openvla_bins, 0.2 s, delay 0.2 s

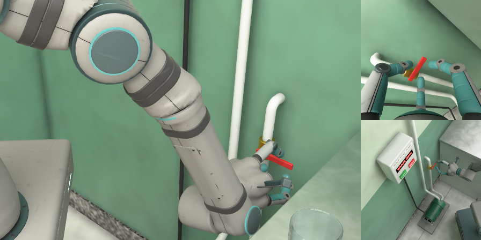R 219 110 1168, 62 -20 76, -16 91 37, 48, tips 0 -34 179, 29 17 179, -29 17 179. Camera 1431, 2 -85 -53

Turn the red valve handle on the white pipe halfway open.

131 127 133 128 130 129 66 128 128 128 128 128 128 128 128 128
